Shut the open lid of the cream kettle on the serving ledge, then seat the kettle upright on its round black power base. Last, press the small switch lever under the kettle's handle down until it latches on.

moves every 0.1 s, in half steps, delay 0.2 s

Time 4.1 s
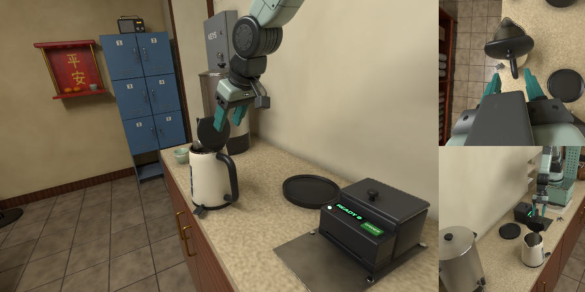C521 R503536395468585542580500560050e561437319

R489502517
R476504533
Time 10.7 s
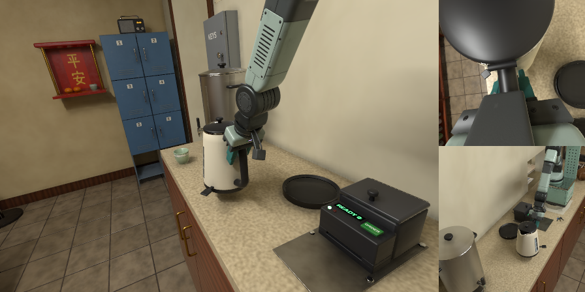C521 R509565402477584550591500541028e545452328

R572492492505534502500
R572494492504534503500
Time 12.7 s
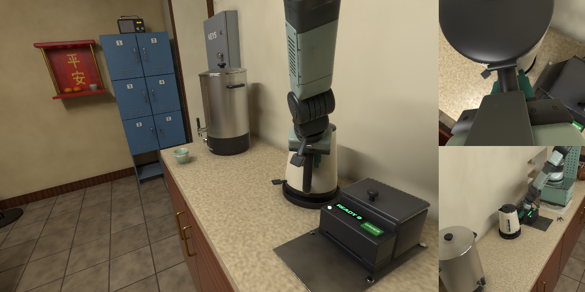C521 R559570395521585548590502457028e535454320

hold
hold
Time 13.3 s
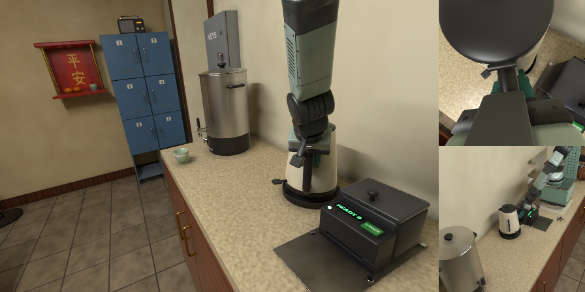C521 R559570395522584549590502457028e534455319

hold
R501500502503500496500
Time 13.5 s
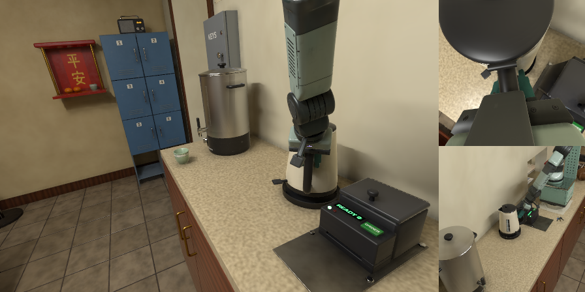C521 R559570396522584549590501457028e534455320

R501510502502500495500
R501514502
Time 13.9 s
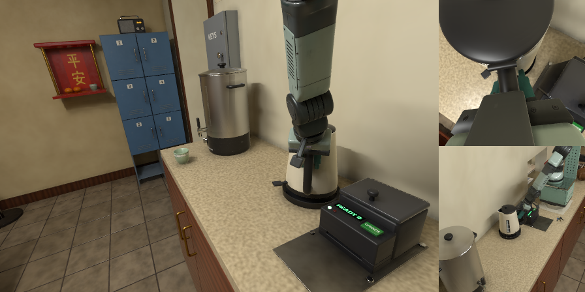C521 R559571396523585547590500457028e533456321

R501508502499500498522
R501504502
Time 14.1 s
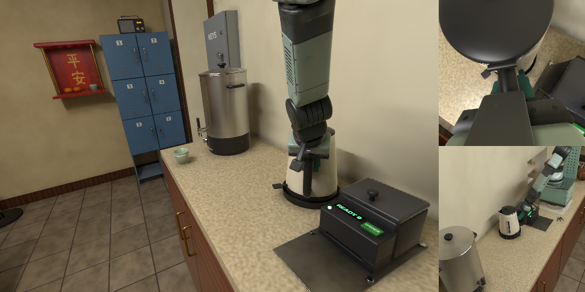C521 R559574396522585547590500457028e533457322

hold
hold
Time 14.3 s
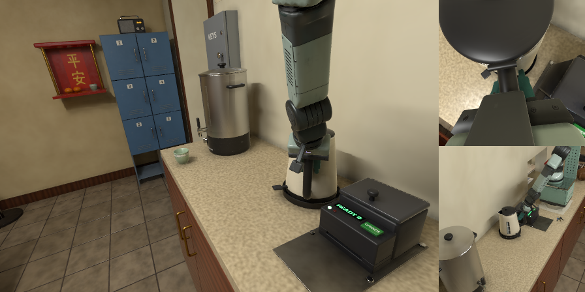C521 R559574396522586546590500457028e534458323

R501502497500500500500
hold
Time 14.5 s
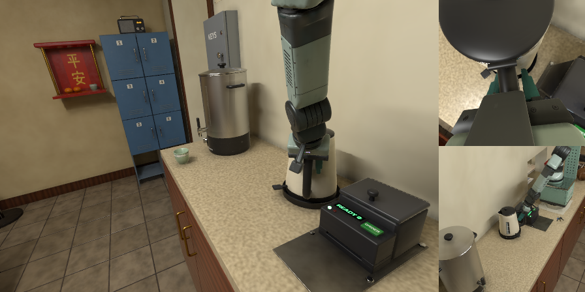C521 R559575396523585547590499457047e533458323

hold
hold
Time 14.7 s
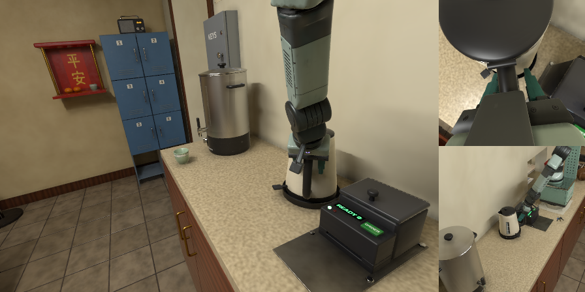C521 R559575396523585547590499457050e533458323

hold
hold
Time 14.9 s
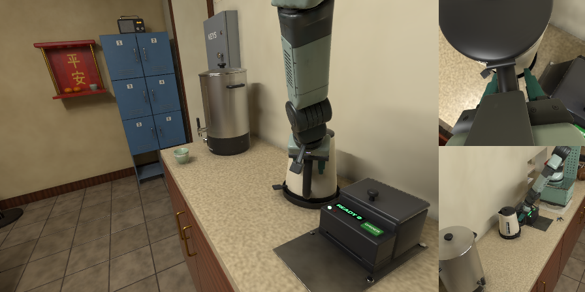C521 R559575396523585547590500457050e533458323

R499502498
hold
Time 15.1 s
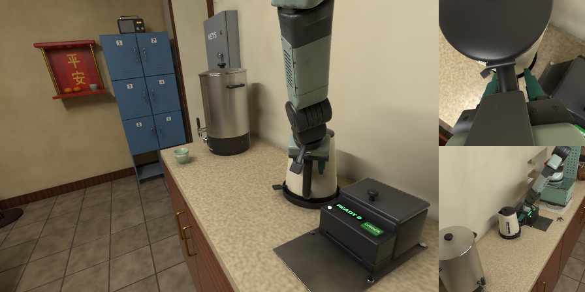C521 R559575396523585547590499457050e533458323

R499500498
hold
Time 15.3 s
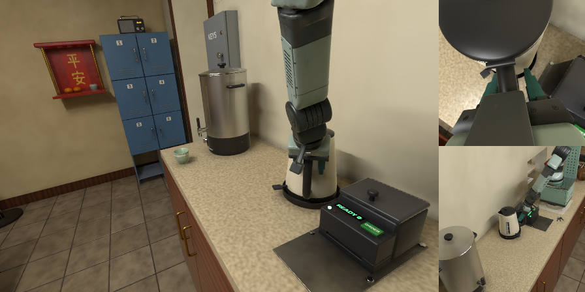C521 R559575396523585547590499457050e533458323

hold
R493500483
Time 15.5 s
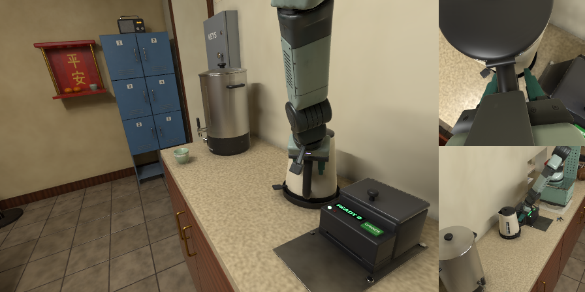C521 R559575396523585547590499457050e533458323

R483498464
R469496441
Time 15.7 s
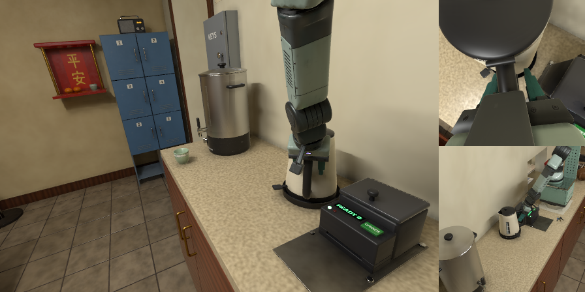C521 R559575396523585547590499457050e533458323

R458496425500502500491
R448500430498508501500
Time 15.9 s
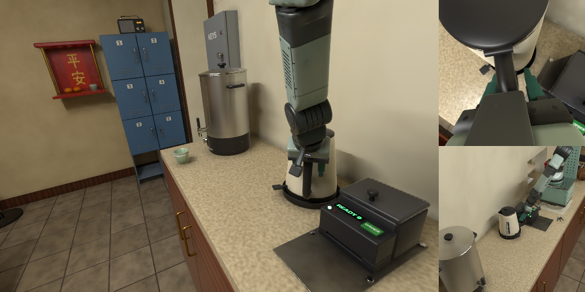C521 R558575392523585547590499457050e531458320

R443506451496514502473
R441516495495524503500e443552455
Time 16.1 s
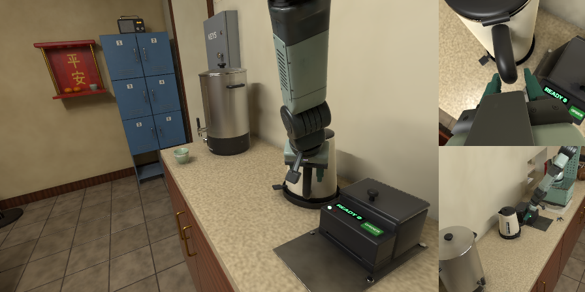C521 R553574384523585547590500457050e527457312

R442522535495530503474
R449526558495534503500
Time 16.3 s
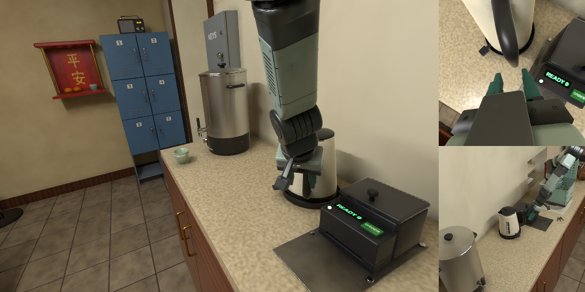C521 R547575378525586545588500452035e521459304

R459526564494534505491
R478528579495532507500
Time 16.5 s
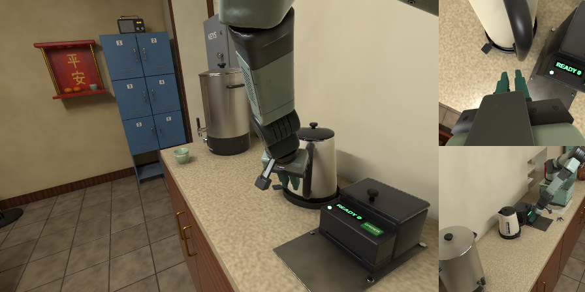C521 R540577382528587540582500442009e515468302

R501528588497528506500
R520528594497524504500
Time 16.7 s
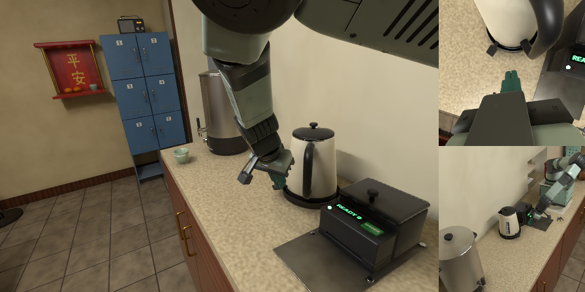C521 R536580389532589534573499432000e511477306

R528528589497520504500
R524536564499514503500
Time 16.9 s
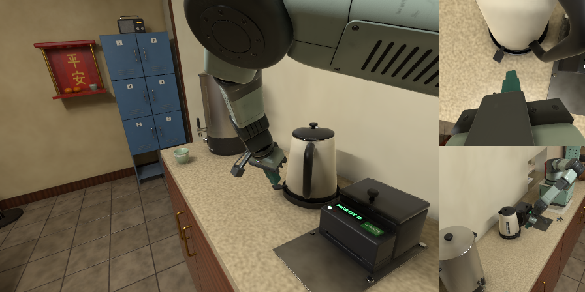C521 R536583398533590529566500425000e512484314

R517546541499508503500
R507544517
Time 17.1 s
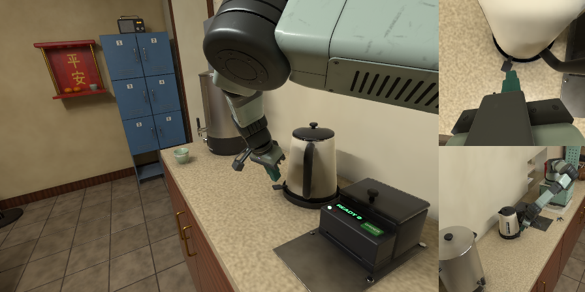C521 R538586407535590525560499420000e515490323

R504536507
R500530500
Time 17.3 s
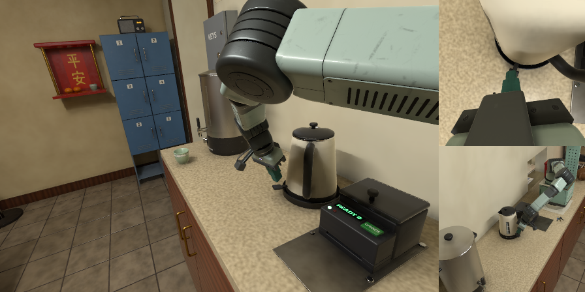C521 R540591412535591523557499418000e517496329

R500522500
R500514500
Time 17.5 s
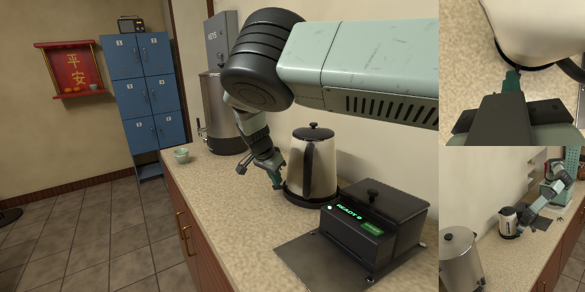C521 R541595413535591523557500418000e518499330

hold
hold
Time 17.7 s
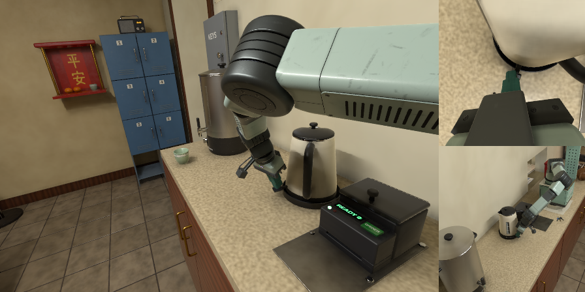C521 R541598413535591523557500418000e518500331

R496486497500500500514
R494468497500500500532
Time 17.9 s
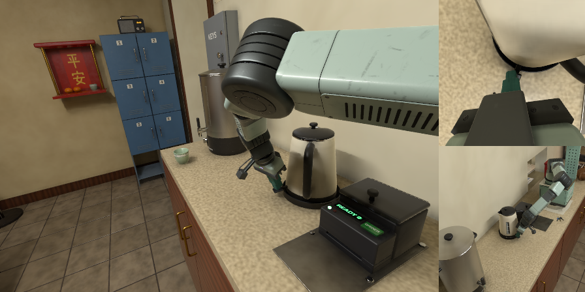C521 R541598413535591524557500418000e518500331

R486446494
R478430489500500500540
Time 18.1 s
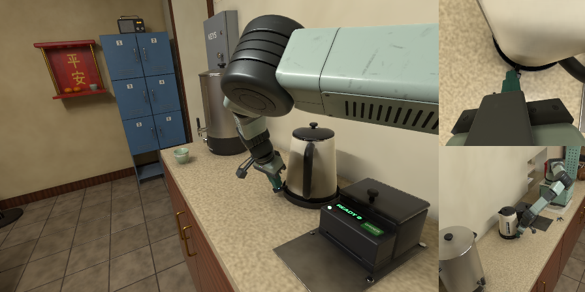C521 R540596413535591524557500418000e518500330

R468424483500500500538
R462424479500502500540
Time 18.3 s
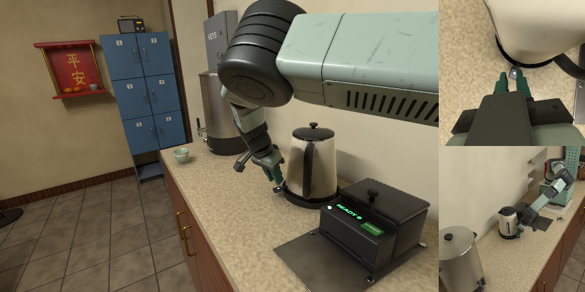C521 R539590412535591524557500418028e517496329

R458428477500502500534e485468458
R459430478500500500530e486470460
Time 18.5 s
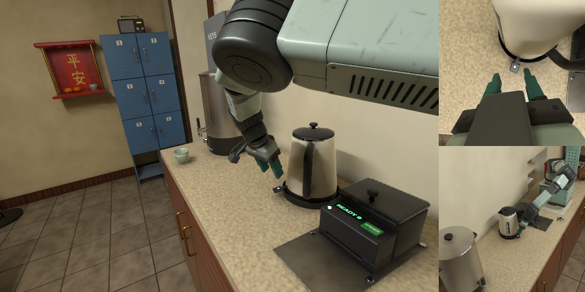C521 R535581410534591524557500418056e516490325

R470448482e492476472
R478464489e498482483
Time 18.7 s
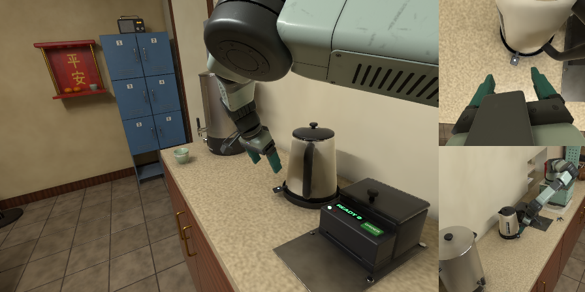C521 R530573407534591524556500417085e515486321

R490484494
hold
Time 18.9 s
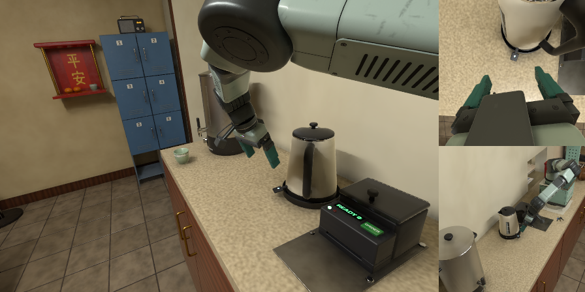C521 R527568406534591524556500417094e514483317

hold
hold
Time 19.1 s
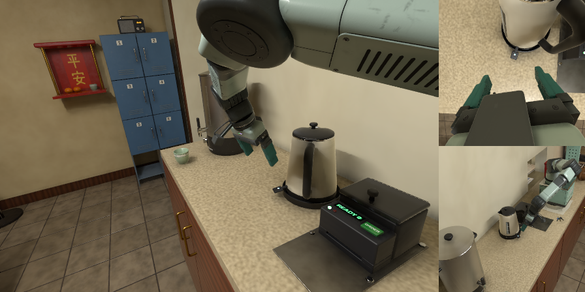C521 R527567405534591524556500417094e514482316

hold
hold
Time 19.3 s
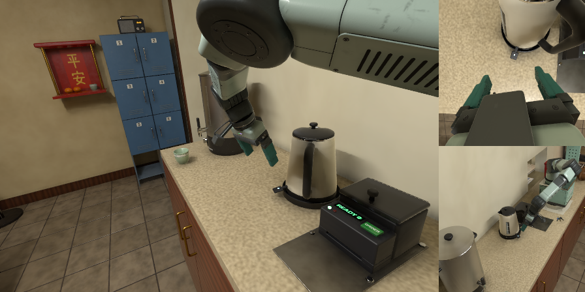C521 R527567405534591524556500417094e514482316

hold
hold
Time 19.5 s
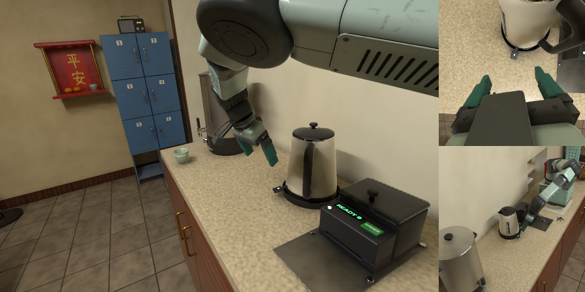C521 R527567405535591524556500417094e514482316

hold
hold
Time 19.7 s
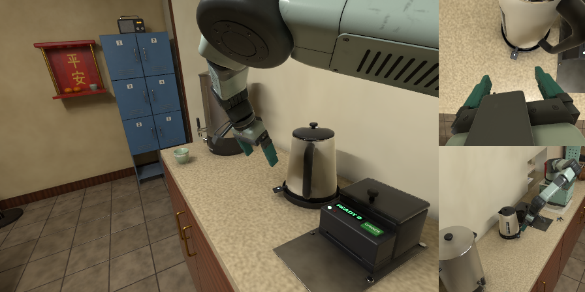C521 R527567405535591524556500417094e514482316

hold
hold
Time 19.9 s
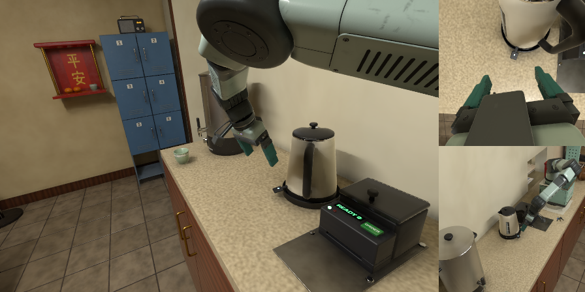C521 R527567405535591524556500417094e514482316

done
